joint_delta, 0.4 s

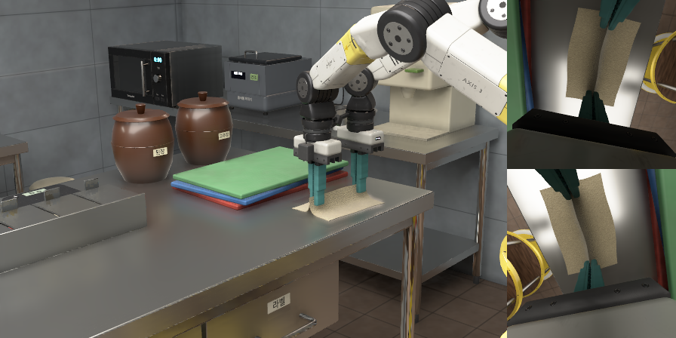R joints -6 52 11 75 -21 57 -59, 704 -25 892, 0 0 -100, 99 -11 0, 3. L joints 5 51 17 75 -27 59 -76, 718 117 893, 0 0 -100, -99 11 0, 3. Camera -313 1351 1415, 68 -68 -27, -71 -70 -2

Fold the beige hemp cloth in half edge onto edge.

R518472512448508576455498 L469489508428518588508499
